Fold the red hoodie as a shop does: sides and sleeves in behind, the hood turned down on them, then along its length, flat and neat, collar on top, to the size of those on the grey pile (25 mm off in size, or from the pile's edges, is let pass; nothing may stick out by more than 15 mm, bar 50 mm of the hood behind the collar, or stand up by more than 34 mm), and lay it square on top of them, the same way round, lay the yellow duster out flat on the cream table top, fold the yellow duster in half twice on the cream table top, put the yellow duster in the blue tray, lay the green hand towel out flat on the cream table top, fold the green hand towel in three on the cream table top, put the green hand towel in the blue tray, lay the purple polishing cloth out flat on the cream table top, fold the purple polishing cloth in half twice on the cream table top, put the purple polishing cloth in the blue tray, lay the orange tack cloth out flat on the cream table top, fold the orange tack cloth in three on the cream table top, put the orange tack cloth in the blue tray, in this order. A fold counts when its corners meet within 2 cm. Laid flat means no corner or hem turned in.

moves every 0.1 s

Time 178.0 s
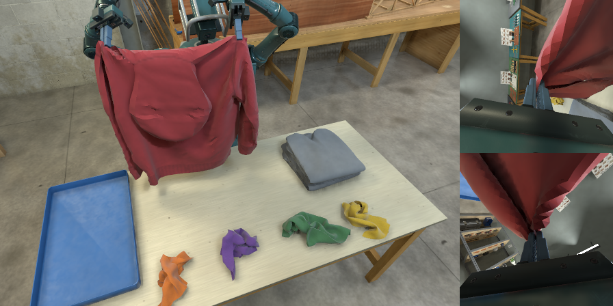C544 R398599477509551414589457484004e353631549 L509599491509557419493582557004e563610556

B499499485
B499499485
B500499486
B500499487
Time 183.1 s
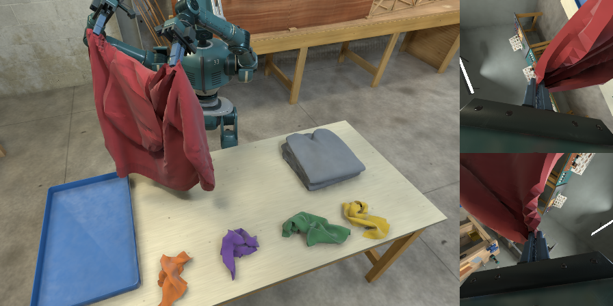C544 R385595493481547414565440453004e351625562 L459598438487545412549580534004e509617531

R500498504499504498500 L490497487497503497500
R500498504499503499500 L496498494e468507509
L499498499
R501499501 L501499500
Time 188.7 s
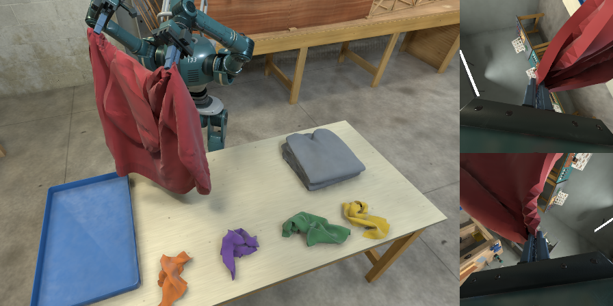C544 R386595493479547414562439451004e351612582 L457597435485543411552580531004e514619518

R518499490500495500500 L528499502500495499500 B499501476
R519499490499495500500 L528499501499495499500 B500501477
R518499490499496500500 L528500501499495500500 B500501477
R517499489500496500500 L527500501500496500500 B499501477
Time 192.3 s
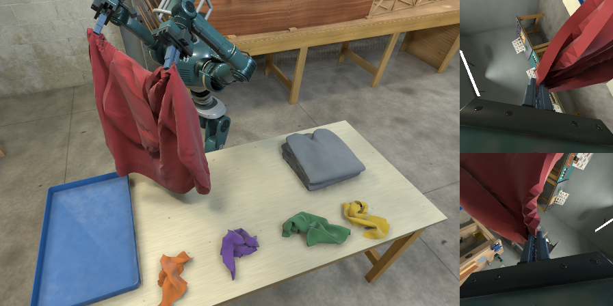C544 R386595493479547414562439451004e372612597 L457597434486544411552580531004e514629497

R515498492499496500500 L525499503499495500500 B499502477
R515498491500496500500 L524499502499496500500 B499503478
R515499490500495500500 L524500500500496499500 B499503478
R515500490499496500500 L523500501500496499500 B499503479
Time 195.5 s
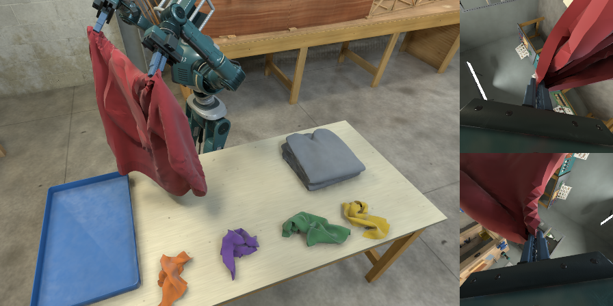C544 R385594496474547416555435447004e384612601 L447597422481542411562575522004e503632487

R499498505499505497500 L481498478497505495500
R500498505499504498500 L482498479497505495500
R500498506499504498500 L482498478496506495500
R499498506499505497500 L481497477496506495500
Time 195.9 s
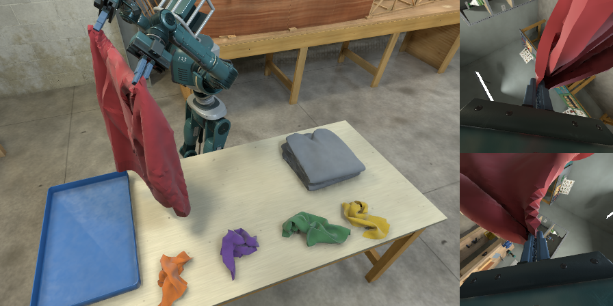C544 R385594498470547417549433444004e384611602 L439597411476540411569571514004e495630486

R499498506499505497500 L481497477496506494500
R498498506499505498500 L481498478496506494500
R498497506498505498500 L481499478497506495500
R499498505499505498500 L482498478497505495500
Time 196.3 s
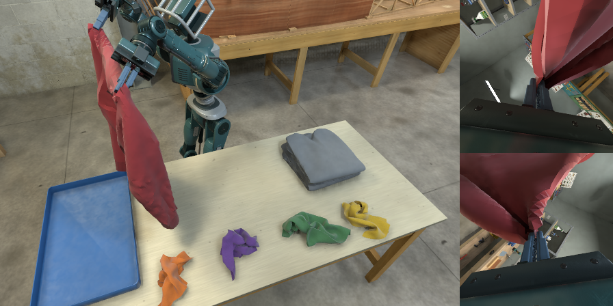C544 R384593500466547419542430442004e384610604 L430596401472539412576565504004e485627487

R499498505499504498500 L484498479497505495500
R500498505499504498500 L486497481497504496500
R500498505 L489498485497503497500
L495499493
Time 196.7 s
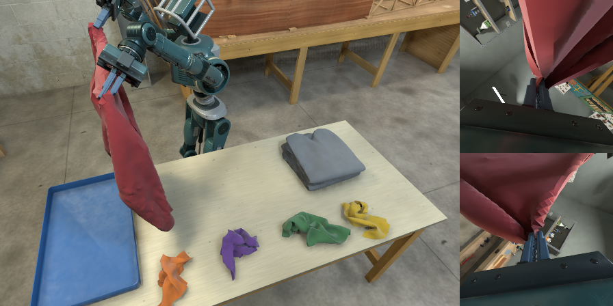C544 R384593501463547420537428441004e385609604 L424596393468538413580560497004e469623491

hold
hold
hold
hold
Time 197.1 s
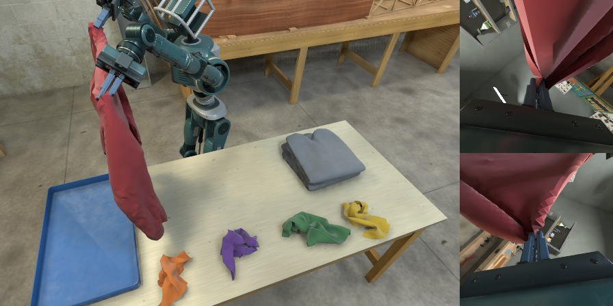C544 R384593501463547420537428441004e385609604 L424596392468538413580560496004e468623491

hold
hold
L502499499
hold
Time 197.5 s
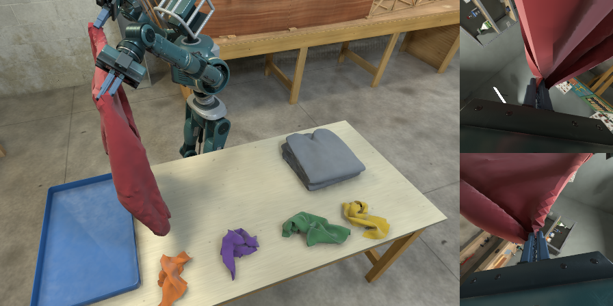C544 R384593501463547420537428441004e385609604 L424596392468538413580560497004e467623491

hold
hold
hold
hold
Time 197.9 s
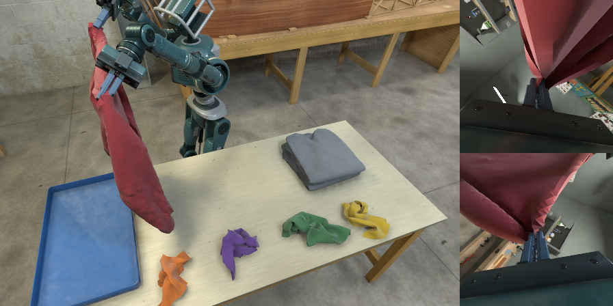C544 R384593501463547420537428441004e385609604 L423596392468538413580560497004e467623491

hold
hold
hold
hold
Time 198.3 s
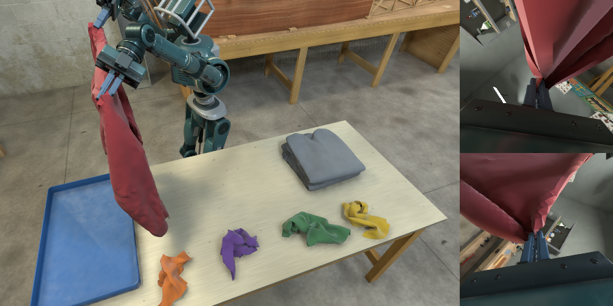C544 R384593501463547420537428441004e385609604 L423596392468538413580560496004e467623491

hold
hold
hold
hold
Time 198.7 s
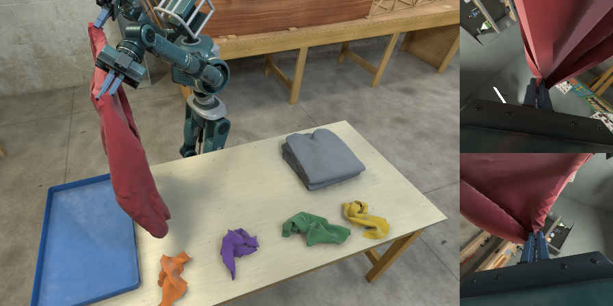C544 R384593501463547420537428441004e385609604 L423596392468538413580560496004e467623491

hold
hold
hold
hold
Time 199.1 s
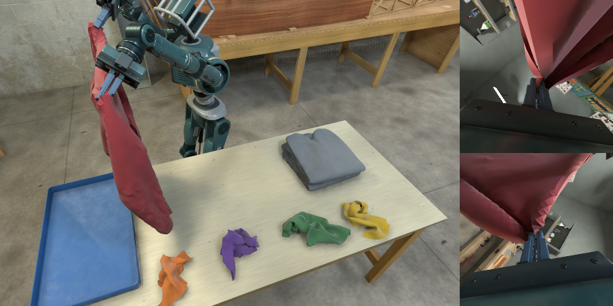C544 R384593501463547420537428441004e385609604 L423596392468538413580560496004e467623491

hold
hold
hold
hold
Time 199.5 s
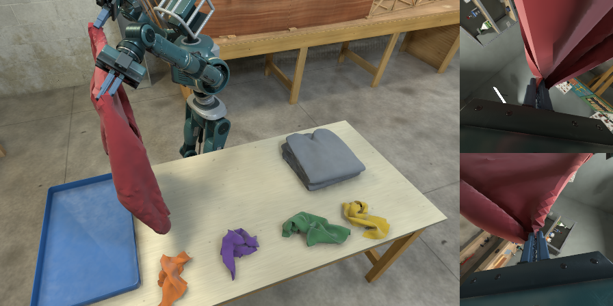C544 R384593501463547420537428441004e385609604 L423596392468538413580560496004e467623491

hold
hold
hold
hold
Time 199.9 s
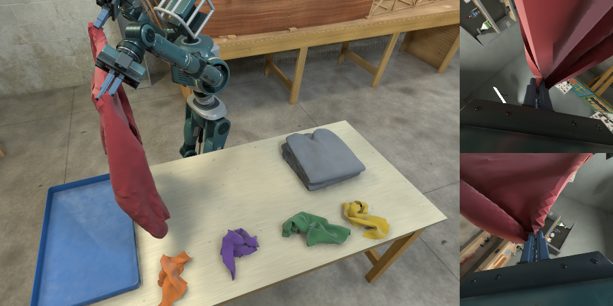C544 R384593501463547420537428441004e385609604 L423596392468538413580560496004e467623491

hold
hold
hold
hold
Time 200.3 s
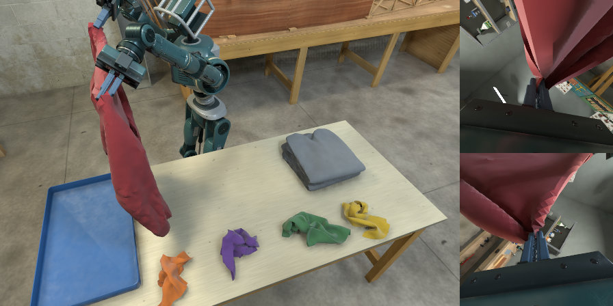C544 R384593501463547420537428441004e385609604 L423596392468538413580560496004e467623491

hold
hold
hold
hold
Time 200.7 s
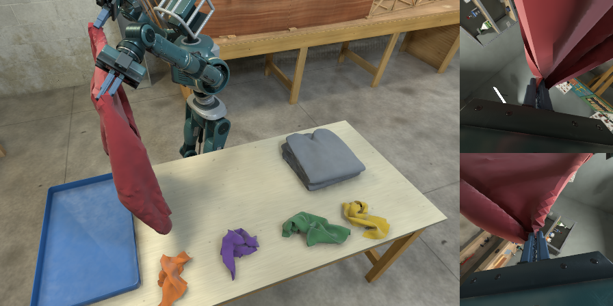C544 R384593501463547420537428441004e385609604 L423596392468538413580560496004e467623491

hold
hold
hold
hold
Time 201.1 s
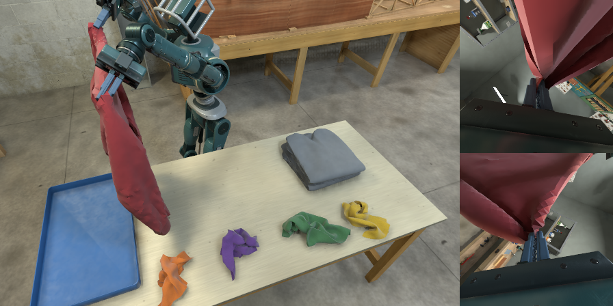C544 R384593501463547420537428441004e385609604 L423596392468538413580560496004e467623491

hold
hold
hold
hold
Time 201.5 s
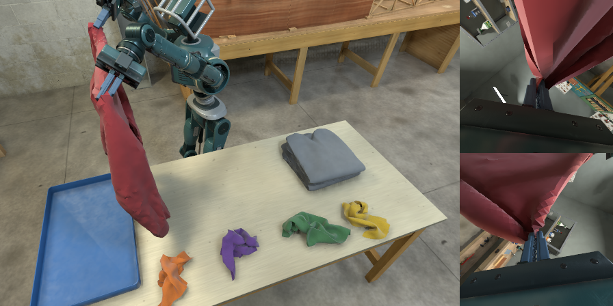C544 R384593501463547420537428441004e385609604 L423596392468538413580560496004e467623491

hold
hold
hold
R498509501500500499500 L500510499500500499500
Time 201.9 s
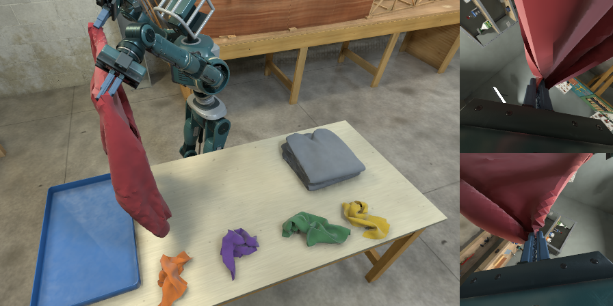C544 R384593501463547420537428441004e385609604 L423596392468538413580560496004e467623491

R497520501500500498500 L498521498501500499500
R497526500501500498500 L498528496502499499500
R496527501501500498500 L498529497503499499500
R496526502501500498500 L498528498503500499500
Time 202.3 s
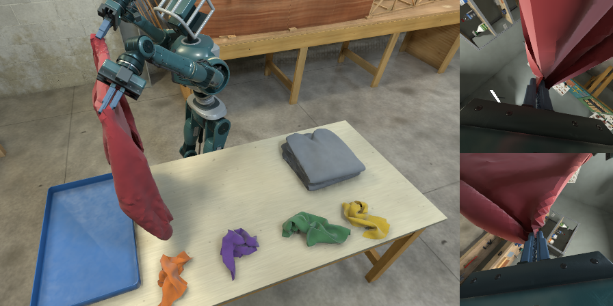C544 R383603501464549420534428440004e378612606 L422607391469541414581559499004e476629485

R498526502501499497500 L500527499502500499500
R504526503502499497500 L506527501502499499500
R510526505503499497500 L513527502502499499500
R514525507503499497500 L517527503503500499500
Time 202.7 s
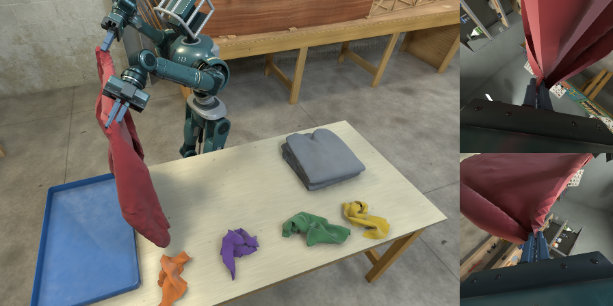C544 R384615501468552421532428439004e372615608 L423618392470544416582558501004e484636482

R515526507503499497500 L517526504503500499500
R514526507503499497500 L516526504503499498500e525513497
R514525507503499497500 L517527504503499498500
R518525508503499497500 L519527506
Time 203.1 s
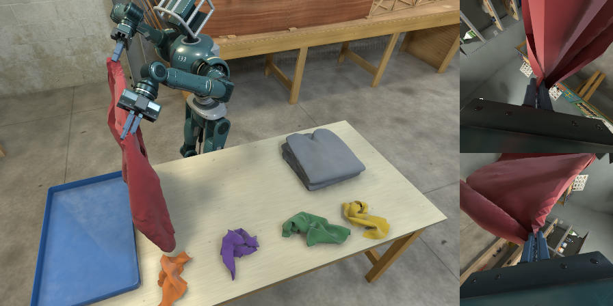C544 R390627504471557423530429436004e369616608 L430630394470549418583556503004e495642480

R521525509503499497500 L522527506502500499500
R522524509502499496500 L523525506503499499500
R522525509502499496500 L523525507503499499500
R522526509503499497500 L523525508
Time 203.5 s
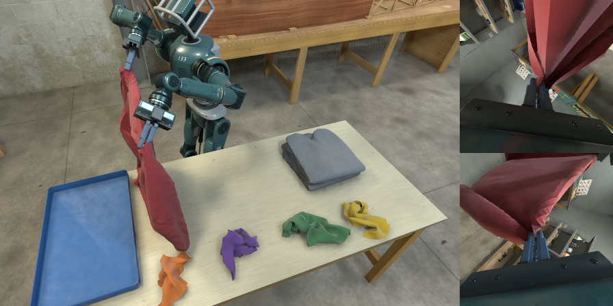C544 R399636507475560424527429435004e368618608 L437639396471552420583555505004e506650480

R523527509503499497500 L525526507502499499500
R523526509503499497500 L525525506502499499500
R522526510503498497500 L524525506502500499500
R522525510503498496500 L524525507502500499500
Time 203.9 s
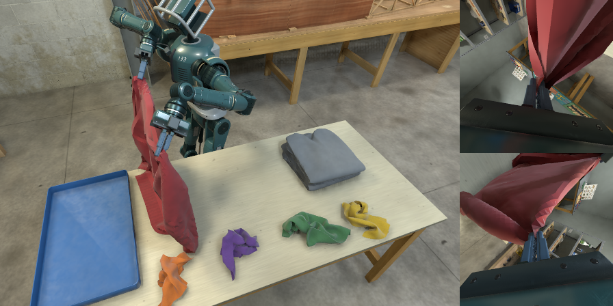C544 R409649511479564426525431432004e369619605 L448652400471555421584554507004e516659483

R523524509503499496500 L523525507502499499500
R523525509503499497500 L523525507502499498500
R523526509503499497500 L523526508502499498500
R522524508503499497500 L523526509502499499500
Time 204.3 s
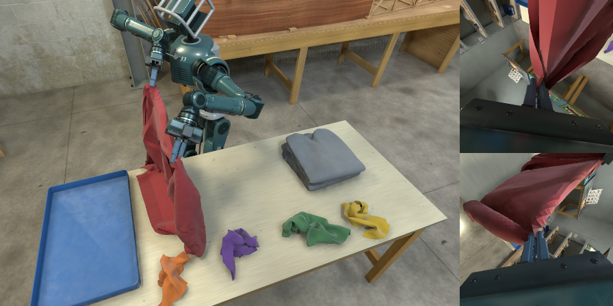C544 R419660514484568428523432430004e370621602 L458663403472558423585552508004e525666487

R522523508503498497500 L524526508502499499500e518521513
R522524509502498497500e506504492 L524525507502500499500
R523525509502499496500 L523526507502500499500e515519513
R523525509503499496500 L522526507502499499500
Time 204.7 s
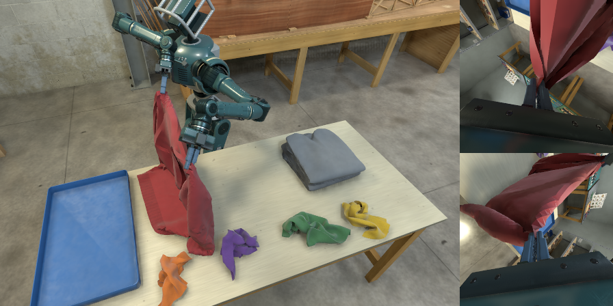C544 R428670517488571430521433429004e373623598 L467674407473560425586551510004e532674493

R524526510503498497500 L522526507502499499500
R520522508503498498500 L521525508502500499500
R511513506502499498500 L520524509502499499500
L513515506e507512510
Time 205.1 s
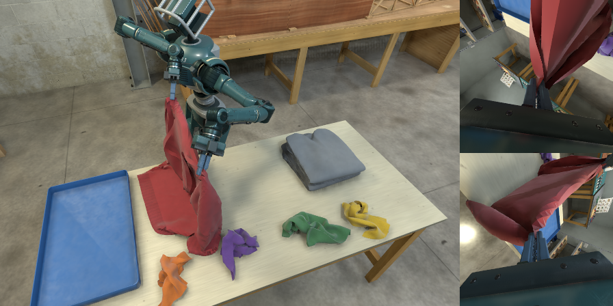C544 R436679520492573432520435427004e376625593 L476685410474563427586550512004e538681500

hold
hold
hold
L501500500500500500500
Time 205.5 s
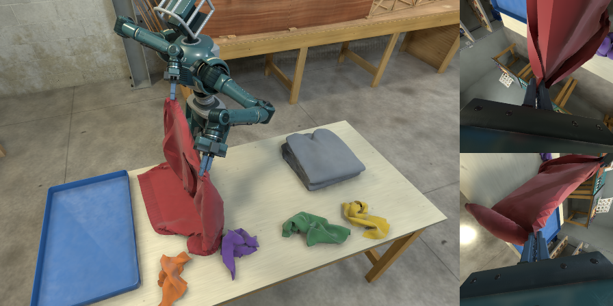C544 R436680520493573432519435427004e376625593 L477686410474563427586549512004e539682500

hold
hold
hold
hold
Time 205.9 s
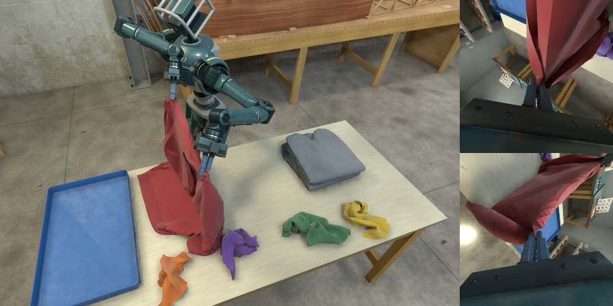C544 R436680520493573432519435427004e376625593 L477686410473564428586549512004e539682500

hold
hold
hold
hold
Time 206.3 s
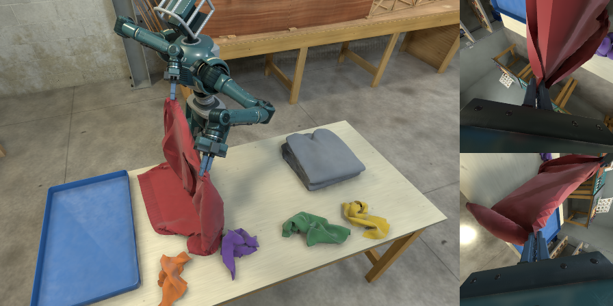C544 R436680520493573432519435427004e376625593 L477686410473564428586549512004e539682500

hold
hold
hold
hold
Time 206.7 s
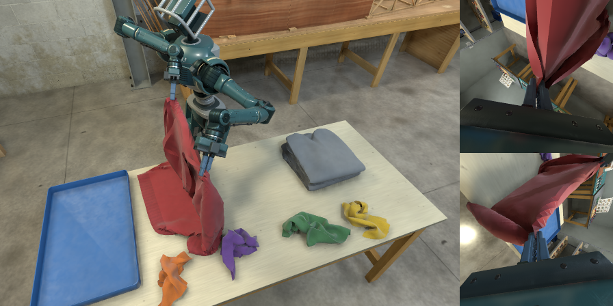C544 R436680520493573432519435427004e376625593 L477686410473564428586549512004e539682500

hold
hold
hold
hold
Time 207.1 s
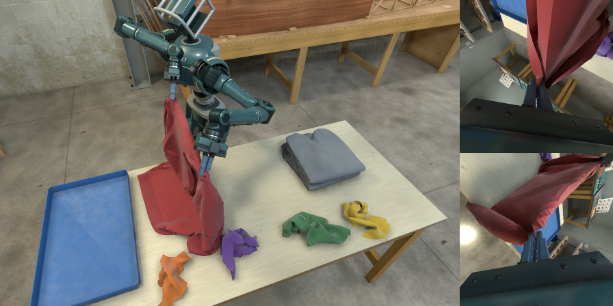C544 R436680520493573432519435427004e376625593 L477686410473564428586549512004e539682500

hold
hold
hold
hold
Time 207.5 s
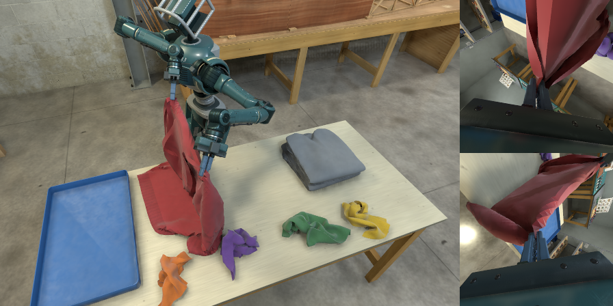C544 R436680520493573432519435427004e376625593 L477686410473564428586549512004e539682500

hold
hold
hold
hold
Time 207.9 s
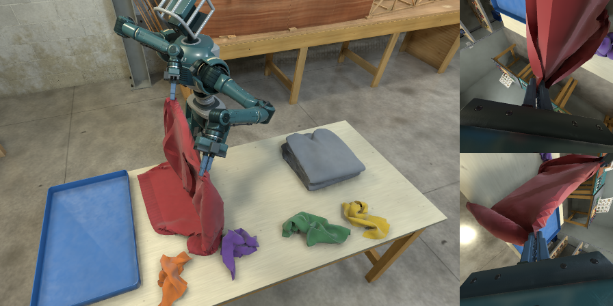C544 R436680520493573432519435427004e376625593 L477686410473564428586549512004e539682500

hold
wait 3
L502501501
L508507503499499501500
L514511506498500502500
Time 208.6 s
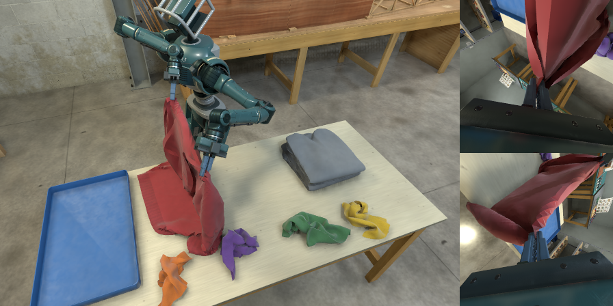C544 R436680520493573432519435427004e376625593 L479687411473563427586550512004e540684502

L511509505
hold
hold
hold
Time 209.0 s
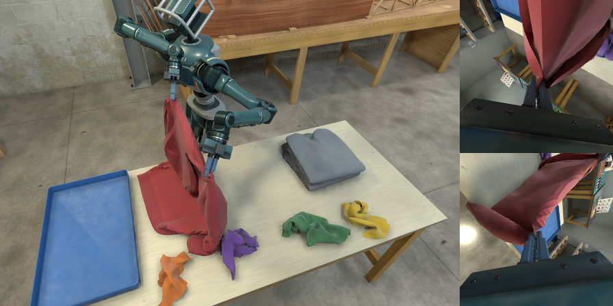C544 R436680520493573432519435427004e376625593 L481690412472562427585551511004e541686504

hold
hold
hold
hold
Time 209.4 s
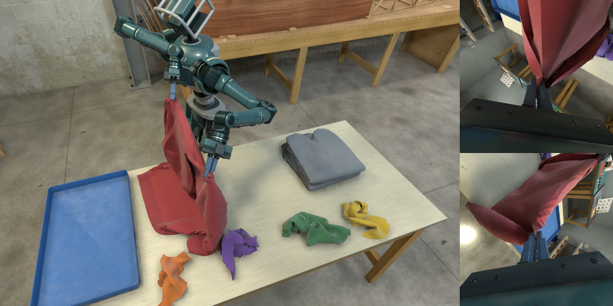C544 R436680520493573432519435427004e376625593 L481690412472562427585551511004e541686504

R499499501 L501500500
L500500500 B498500500
R498500501 L498500499 B497501500
R497500501 L498500500 B497501500
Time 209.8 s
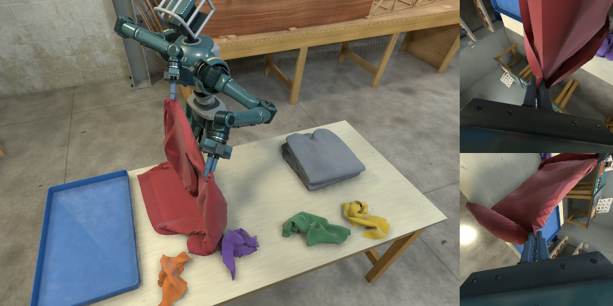C544 R436680520493573432519435427004e376626594 L481689412472562427585551511004e542685504

R497499500 L498501499 B497501500
R496499500 L496501499 B496501500
R495499500 L495500499 B495502500
R495500500 L495500499 B494502500
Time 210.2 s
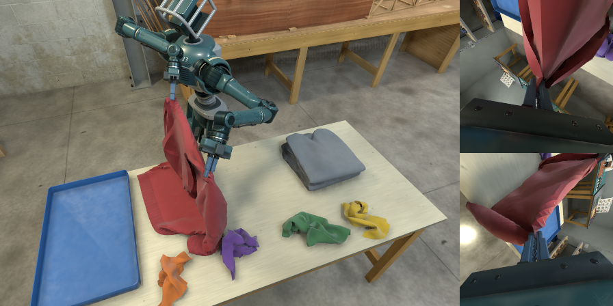C544 R436679519493573432519435427004e376626595 L481690412472562427585551511004e543684504

R494500500 L494501498 B493502500
R492499500 L493501498 B493502500
R491499499 L492500498 B492502500
R491500498 L492499497 B491503500
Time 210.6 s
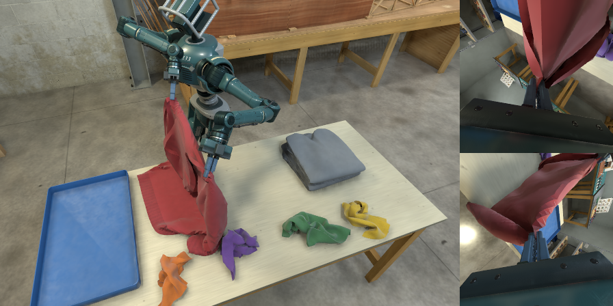C544 R436679520493573432519435427004e377627597 L481690412472562427585551511004e545682503

R492500499 L492500497 B491503500
R491499499 L491501497 B491503500
R489499498 L490501497 B490503500
R488499498 L489500497 B489503500
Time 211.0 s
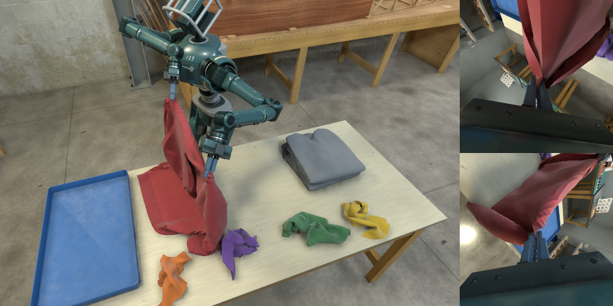C544 R436679519493573432519435427004e379628600 L481690412472562427585551511004e547680502

R489499498 L489500497 B488503500
R489499498 L489500497 B488504500
R488500498 L488500496 B488504500
R487500497 L488501495 B487504500
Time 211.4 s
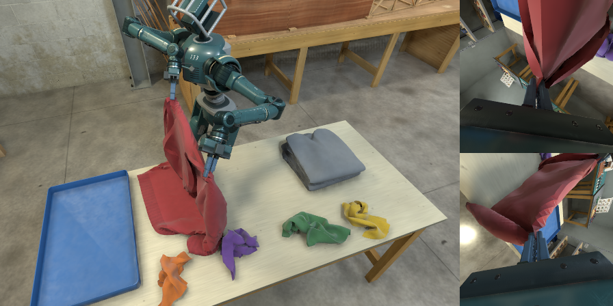C544 R436679520493573432519435427004e381629603 L481690412472562427585551511004e550677500

R486500497 L487501496 B487504500
R486499497 L487500496 B486504500
R486499497 L486500496 B486504500
R485500497e495501505 L486500496 B485504500
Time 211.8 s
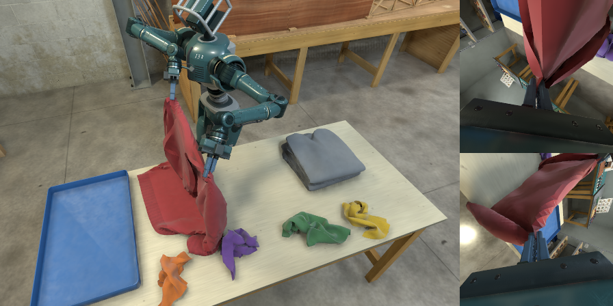C544 R436679520493573432519435427004e384631607 L480690412472562427585551511004e552673499

R484500497 L486500495 B485505500
R485499497 L486500495 B485505501
R485499496 L485501495 B485505501
R484499496 L485501495 B484505500
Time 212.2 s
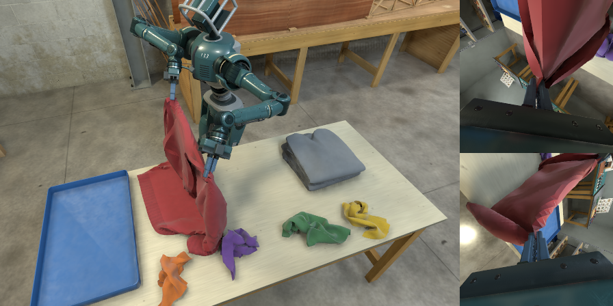C544 R436680519493574433519435427004e389632611 L481690412472562427585551511004e554669498

R484499496 L485500495 B484505500
R484499497 L485500495 B484504500
R484500497 L484500495 B484504500
R483500496500501500500 L484500495 B484505500
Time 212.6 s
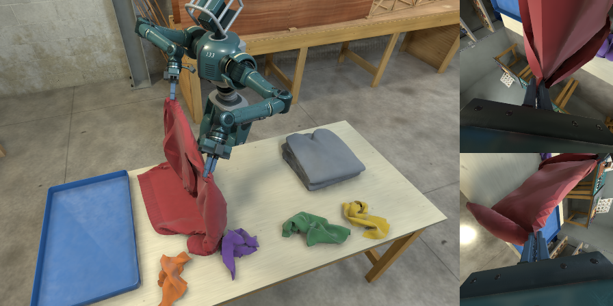C544 R436680520493573432519435427004e393635616 L480690412472562427585551511004e555666497

R483499496 L485501495 B484505500
R484499496 L485501494e487489495 B484505500
R483500496 L485500495 B484505500
R483500496 L484499495 B483505500
